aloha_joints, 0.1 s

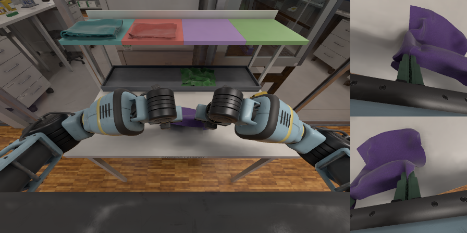R joints 79 32 -64 124 42 -104 85, 475 -126 938, 45 -1 -89, -19 -98 -9, 2. L joints 87 18 -73 114 42 -105 87, 475 33 938, 46 0 -89, 8 -100 4, 2. Torso joints 442. Base. Head 0 52. Camera 169 0 1348, 62 0 -78, 0 -100 0
[1.517, 0.322, -1.280, 1.997, 0.739, -1.827, 1.515, 0.02, 1.387, 0.566, -1.114, 2.157, 0.736, -1.824, 1.483, 0.02, 0.442, 0.000, 0.000, 0.000, -0.001, 0.899]

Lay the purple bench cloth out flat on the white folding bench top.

[1.494, 0.325, -1.301, 2.031, 0.716, -1.838, 1.534, 0.00, 1.358, 0.575, -1.130, 2.194, 0.710, -1.829, 1.508, 0.00, 0.442, 0.000, 0.000, 0.000, -0.001, 0.898]
